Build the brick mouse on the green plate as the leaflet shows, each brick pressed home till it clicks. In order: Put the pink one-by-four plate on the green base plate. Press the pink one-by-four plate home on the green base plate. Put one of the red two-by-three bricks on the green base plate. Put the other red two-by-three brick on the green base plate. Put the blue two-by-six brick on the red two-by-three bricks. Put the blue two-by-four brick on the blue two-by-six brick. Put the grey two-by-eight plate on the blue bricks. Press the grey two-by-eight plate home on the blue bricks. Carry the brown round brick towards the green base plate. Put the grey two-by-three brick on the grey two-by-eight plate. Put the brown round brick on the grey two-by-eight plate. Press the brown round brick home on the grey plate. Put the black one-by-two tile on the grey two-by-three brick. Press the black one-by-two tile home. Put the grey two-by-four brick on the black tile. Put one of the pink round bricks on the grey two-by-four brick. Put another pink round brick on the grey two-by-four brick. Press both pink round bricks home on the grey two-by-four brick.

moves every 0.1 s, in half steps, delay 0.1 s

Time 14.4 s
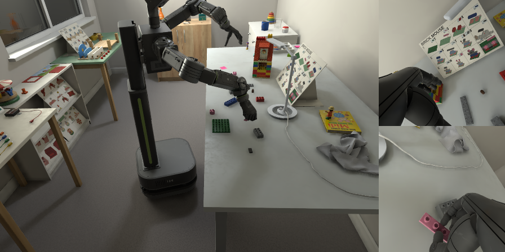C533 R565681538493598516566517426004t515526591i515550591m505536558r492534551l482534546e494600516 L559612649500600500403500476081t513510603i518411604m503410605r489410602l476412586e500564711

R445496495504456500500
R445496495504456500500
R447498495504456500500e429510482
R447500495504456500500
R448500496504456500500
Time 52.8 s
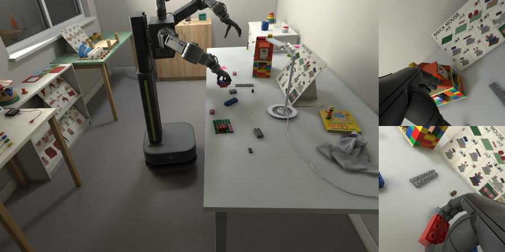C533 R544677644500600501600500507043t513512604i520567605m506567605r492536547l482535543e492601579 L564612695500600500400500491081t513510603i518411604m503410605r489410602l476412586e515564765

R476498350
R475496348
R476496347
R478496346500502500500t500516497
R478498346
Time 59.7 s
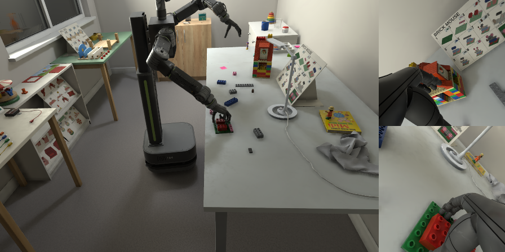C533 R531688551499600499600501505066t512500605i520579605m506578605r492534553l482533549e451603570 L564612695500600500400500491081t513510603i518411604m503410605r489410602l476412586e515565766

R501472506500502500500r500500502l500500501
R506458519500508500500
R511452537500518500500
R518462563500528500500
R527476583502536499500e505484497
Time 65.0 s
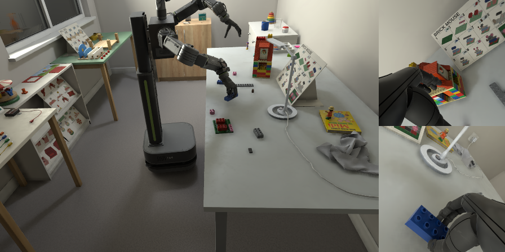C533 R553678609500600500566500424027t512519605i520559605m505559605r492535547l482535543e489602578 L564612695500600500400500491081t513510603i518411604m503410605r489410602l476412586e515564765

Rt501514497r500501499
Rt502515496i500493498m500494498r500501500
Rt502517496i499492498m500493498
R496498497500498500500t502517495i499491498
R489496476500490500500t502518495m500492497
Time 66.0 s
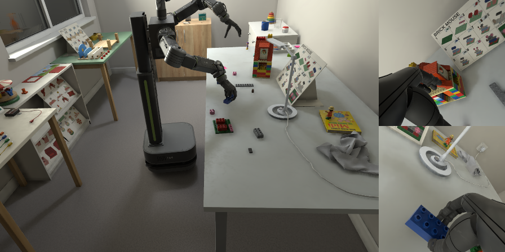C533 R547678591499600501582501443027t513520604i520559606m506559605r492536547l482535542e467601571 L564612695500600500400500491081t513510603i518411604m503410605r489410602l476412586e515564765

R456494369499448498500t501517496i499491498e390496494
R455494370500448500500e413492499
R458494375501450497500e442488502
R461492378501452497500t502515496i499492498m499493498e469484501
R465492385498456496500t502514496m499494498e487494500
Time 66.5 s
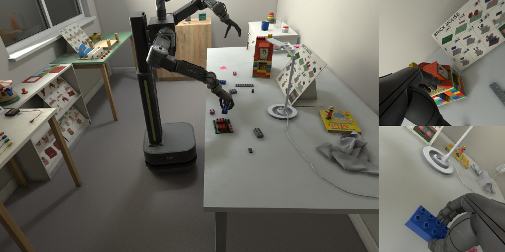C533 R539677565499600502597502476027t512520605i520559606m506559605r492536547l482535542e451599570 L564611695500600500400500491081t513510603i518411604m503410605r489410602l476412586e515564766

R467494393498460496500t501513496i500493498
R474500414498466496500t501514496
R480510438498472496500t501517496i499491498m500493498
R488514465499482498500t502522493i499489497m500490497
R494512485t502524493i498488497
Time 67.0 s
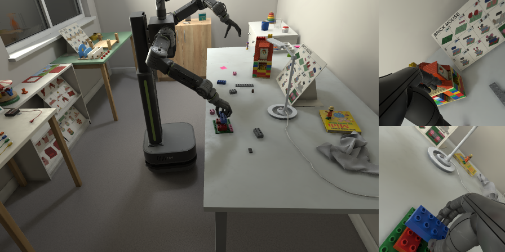C533 R533679544500600501600500503026t513520604i520559605m506559605r492536547l482535542e450602571 L564612695500600500400500491081t513510603i518411604m503410605r489410602l476412586e515564766

Rm499489497
Rt502522493
Rt502520494i499489497m499490496
R497498504t502517495i500490498m500492497
Rt502515496i500491498
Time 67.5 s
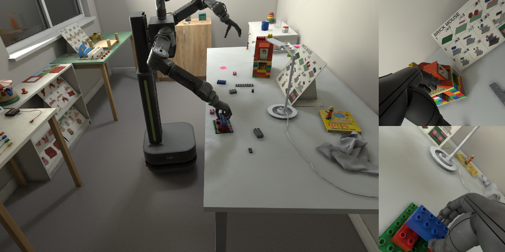C533 R533680543500600501600500504026t513520604i519559605m505559605r492536547l482535542e451602570 L564612695500600500400500491081t513510603i518411604m503410605r489410602l476412586e515564766

Rt501514497i499492498m500493498
R496500502499500498500t501513497m500494498
R496500502496498497500i499493498
R496504500495498496500
R496506500t501516496m499493498
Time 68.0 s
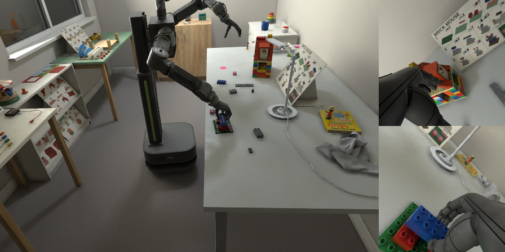C533 R533680543501600500600499505027t513520605i520559605m506559605r492536547l482535542e450602570 L564612695500600500400500491081t513510603i518411604m503410605r489410602l476412586e515564766

R496508502499500498500t501518495i499491498
R498506501m500492497
R499504503t502519495
hold
hold
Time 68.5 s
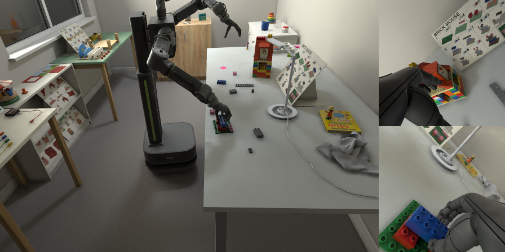C533 R533682543502600499600498505026t513520604i520559605m506559605r492536547l482535542e451603571 L564612695500600500400500491081t513510603i518411604m503410605r489410602l476412586e515564766

hold
R498496501500502500500t502517495
R500496500500504500500
R500498500
R498500501
Rt502519495i499490498
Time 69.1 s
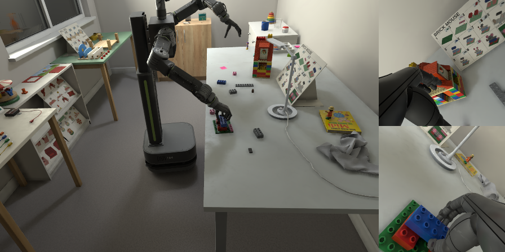C533 R533682543502600499600498503026t513520604i520559605m506559605r492536547l482535542e451603570 L564612695500600500400500491081t513510603i518411604m503410605r489410602l476412586e515564766

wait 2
Rt501518495
R499500503t502521494i499489497m499490497
R499504503t503532487i498483495m499485494l500500501
R499508503t504534485i498482494m499484493
R496512502t504535485i498482494m499483493
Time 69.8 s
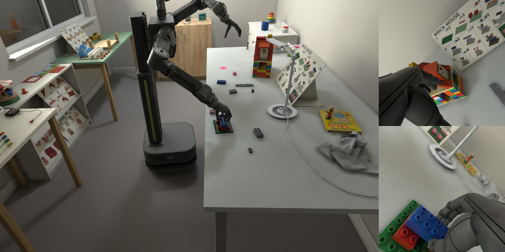C533 R533682543502600499600498503026t513520604i520558605m506559605r492536547l482535543e451603570 L564612695500600500400500491081t513510603i518411604m503410605r489410602l476412586e515564766

R496516502
R498520501t504534485l500500499
R498524501t504533486m499484494
R498524501
R496518502t504531487i498484495m499485495
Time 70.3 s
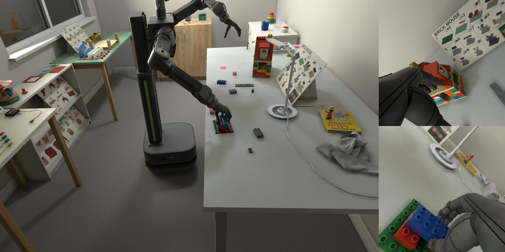C533 R533684543503600499600497503025t513520604i520558605m506558604r492536547l481535543e453603570 L564611695500600500400500491081t513510603i518411604m503410605r489410602l476412586e515564765

R496508502
R496498502501500502500
R496496502
hold
hold
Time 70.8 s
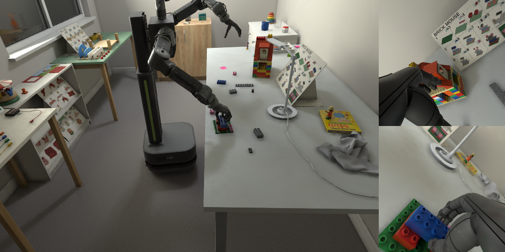C533 R533683543502600499600498503025t513520604i521558605m506558605r492536547l481535542e452603570 L564612695500600500400500491081t513510603i518411604m503410605r489410602l476412586e515564765

hold
Rt503530489
Rt502523493i498488497m499489496
Rt501508498i499496499m500496499
R498496501t500499500i500501500m500501500
R498494501t500499500i500501500m500501500
R499492503t500499500i500502500m500502500
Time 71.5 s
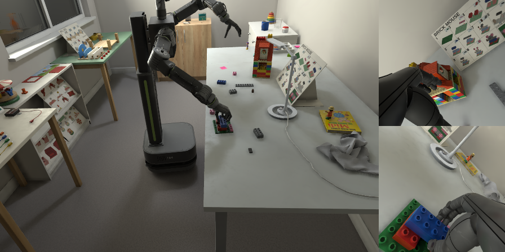C533 R533683543502600499600498503028t513518604i520559605m506559605r492536547l481535542e452603570 L564612695500600500400500491081t513510603i518411604m503410605r489410602l476412586e515564766

R499482503t500499500i500502500m500502500
R498470508t500494500i500505500m500505500r500499501l500500501
R500460525500494500500t500490500i500510500m500510500r500499504l501498502
R503458551500488500500t500492500i500508500m500508500r500499503l500499503
R508468587500480500500t500496500r500499505l501498505
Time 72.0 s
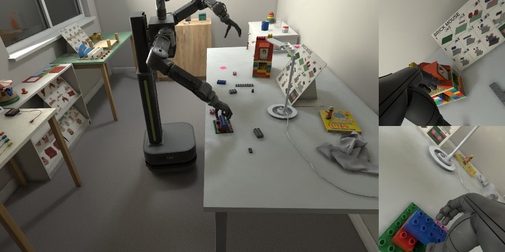C533 R533679544502600499600498504041t512512604i520565605m506566605r492535549l481535543e449602571 L564612695500600500400500491081t513510603i518411604m503410605r489410602l476412586e515564766

R512482619500472500500r500499504
R515492642500466500500r500499504l500500502
R516496653501464502500m499500500r500500502l500500501
R514498656501462502500l500500501e520498498
R511498655503462501500r500500501l501500502
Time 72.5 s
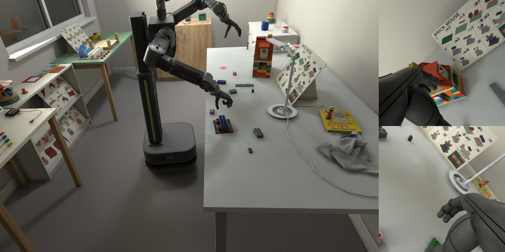C533 R536675569502600499597499524050t512508604i520570605m506570605r492534555l482533548e447598571 L564612695500600500400500491081t513510603i518411604m503410605r489410602l476412586e515564766

R513498654503462501500
R513498654503462501500l500500501
R514498656501462502500
R514500656501462502500
R513498654502464499500
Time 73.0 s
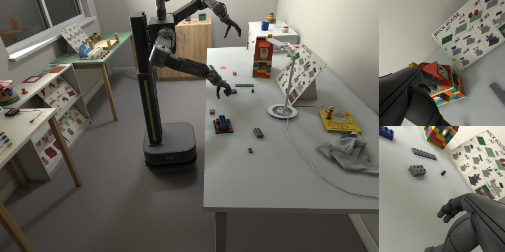C533 R539675603501600499586500551050t512508604i520570605m505570605r492534556l482533550e456599570 L564612695500600500400500491081t513510603i518411604m503410605r489410602l476412586e515564765

R513498654502464499500
R513496654502464499500
R515496653500462500500e617514528
R513498654501462502500
R513498654500462500500
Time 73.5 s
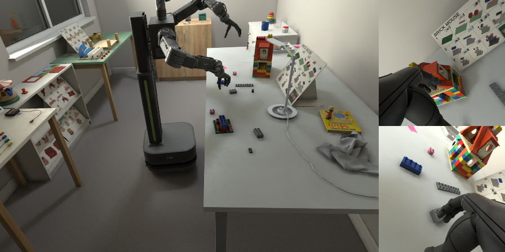C533 R543675637500600500569500573050t512508604i520570605m505570605r492534556l482533550e477602573 L564612695500600500400500491081t513510603i518411604m503410605r489410602l476412586e515564765

R513498654500464500500
R515498653502464499500
R513498643502466499500
R513498629500470500500
R510498606500476500500e577506575
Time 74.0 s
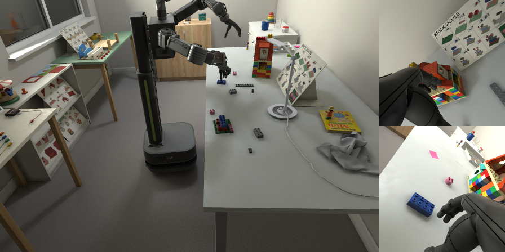C533 R546675670500600500546500589050t512508604i520570605m505570605r492534556l482533550e504605587 L564612695500600500400500491081t513510603i518411604m503410605r489410602l476412586e515564765

R505498581502482499500
R503498548502488499500
hold
hold
R498498501
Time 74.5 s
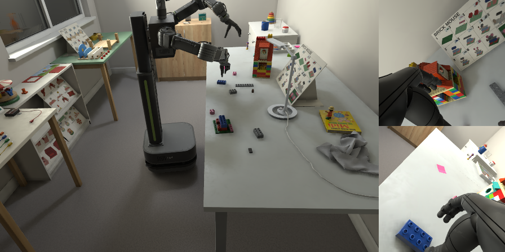C533 R548675686500600500533501594050t512508604i520570605m505570605r492534556l482533550e515606599 L564612695500600500400500491081t513510603i518411604m503410605r489410602l476412586e515564765

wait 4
R497500499
hold
hold
hold
R493520504t500501500i499499500
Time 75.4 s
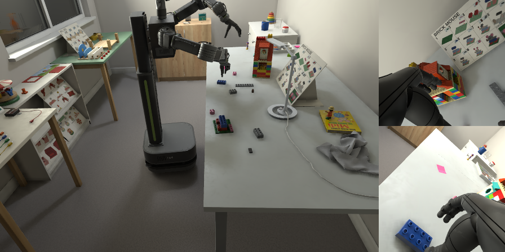C533 R548675686500600500533500594050t512508604i520570605m505570605r492534556l482533550e515607599 L564612695500600500400500491081t513510603i518411604m503410605r489410602l476412586e515564765

R487542505i499500500
R482554505
R484552504
R488546504
R493538504
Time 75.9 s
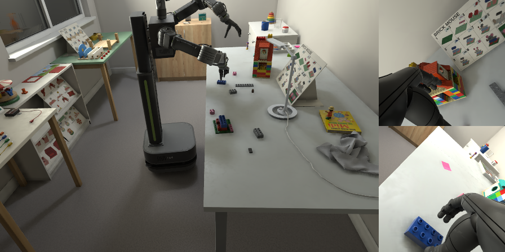C533 R546683686500600500533500594049t512509604i520570605m505570605r492534556l482533550e515611600 L564612695500600500400500491081t513510603i518411604m503410605r489410602l476412586e515564765

R496528502
R497520499
R498510501
hold
hold
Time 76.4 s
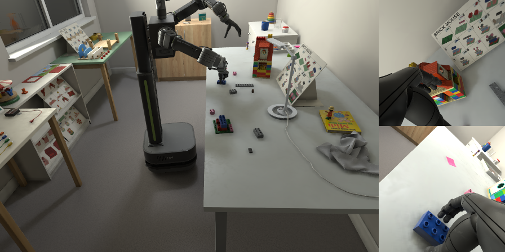C533 R545690686500600500533500594049t512509604i519570605m505570605r492534556l482533550e515615601 L564612695500600500400500491081t513510603i518411604m503410605r489410602l476412586e515564765

hold
Rt500506500i500494500m500495500
Rt500511500i500489500m500489500
Rt500512500i500489500m500488500
Rt501509499i500496499m500496499r500500499
R496496502500502500500t500498500i500499500m500499500r500501500
